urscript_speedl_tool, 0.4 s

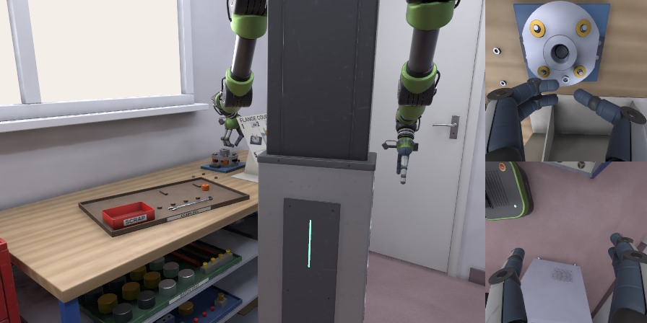R 628 392 1397, 0 100 0, 35 0 94, 126, tips 0 -75 146, 12 74 147, -12 74 147. L -46 328 1703, 0 100 0, 67 0 74, 20, tips 0 19 129, 12 -18 131, -12 -18 131. Base. Camera 436, 0 23 97, 100 1 0

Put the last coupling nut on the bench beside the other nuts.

speedl(in_tool([0.000, 0.000, 0.000, 0.00, 0.00, 0.00]), a=5) # right
rq_move(0) # right
set_thumb([0.000, 0.000, 0.000]) # right
set_index([0.000, 0.000, 0.000]) # right
set_middle([0.000, 0.000, 0.000]) # right
speedl(in_tool([0.000, -0.002, 0.064, 0.00, 0.00, -0.05]), a=5) # left
rq_move(214) # left
set_thumb([0.000, 0.000, 0.000]) # left
set_index([0.000, 0.000, 0.000]) # left
set_middle([0.000, 0.000, 0.000]) # left
set_base([0.000, 0.000, 0.000])
